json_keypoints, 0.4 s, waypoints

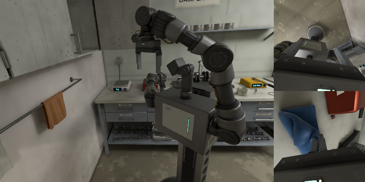R -547 -696 943, -45 -39 -81, -60 -54 59, 4. L 314 -40 1469, 0 0 -100, 0 -100 0, 110. Camera 764 424 1611, -59 -73 -36, -76 64 -6
{"right": {"points": [-493.4, -649.3, 1039.8, -539.7, -689.2, 935.9, -554.1, -702.3, 950.1]}, "left": {"points": [314.3, -40.0, 1589.2, 314.3, -105.2, 1469.3, 314.3, 24.8, 1469.1]}}

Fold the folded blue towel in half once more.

{"right": {"points": [-493.9, -650.1, 1033.5, -535.3, -686.2, 925.0, -558.7, -707.8, 948.3]}, "left": {"points": [313.9, -40.1, 1589.2, 314.0, -105.3, 1469.4, 313.9, 24.7, 1469.1]}}
